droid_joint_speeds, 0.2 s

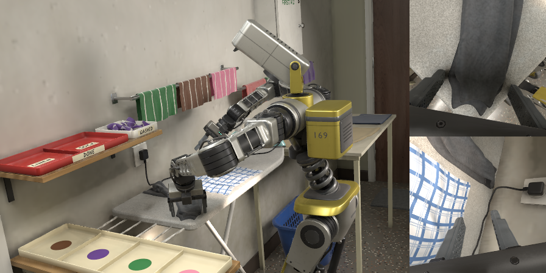R joints 98 38 -106 121 -132 46 -27, 473 -18 1008, 57 48 -67, 51 43 74, 40. L joints 87 93 -109 128 86 -50 -22, 333 299 898, 24 -35 -91, -81 -58 0, 98. Torso joints 427. Base. Camera -568 1483 1513, 55 -80 -24, -84 -54 -10

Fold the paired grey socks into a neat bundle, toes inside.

[0.00, 0.00, 0.00, 0.00, 0.00, 0.00, 0.00, 0.63, -0.02, -0.02, -0.02, -0.01, -0.03, 0.04, 0.01, 0.11, 0.000, 0.000, 0.000, 0.00]
